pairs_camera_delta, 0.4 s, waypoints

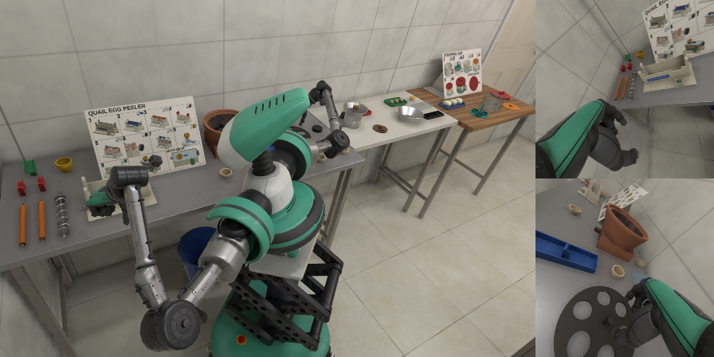R 136 -285 1693, -16 77 62, -98 -9 -14, 31, tips 15 15 125, 16 80 127, 6 43 82, -10 40 66, -21 39 60. L -408 102 903, -8 77 63, 89 34 -30, 30, tips 15 -16 124, 15 -77 126, 7 -44 74, -10 -40 66, -21 -39 59. Base. Camera 920, 9 -77 -63

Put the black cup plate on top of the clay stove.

R: position x=+0 y=+0 z=+0 grip=+65 thumb thumb_x=+1 thumb_y=-28 thumb_z=-2 index index_x=+8 index_y=+26 index_z=-3 middle middle_x=+0 middle_y=+60 middle_z=+43 ring ring_x=+0 ring_y=+0 ring_z=+0 little little_x=+0 little_y=+0 little_z=+0 | L: position x=+0 y=+0 z=+0 grip=+1 thumb thumb_x=+0 thumb_y=+0 thumb_z=+0 index index_x=+0 index_y=+0 index_z=+0 middle middle_x=+0 middle_y=+0 middle_z=+0 ring ring_x=+0 ring_y=+1 ring_z=+0 little little_x=+0 little_y=+0 little_z=+0 | base forward=+0 left=+0 turn_left=+0.0
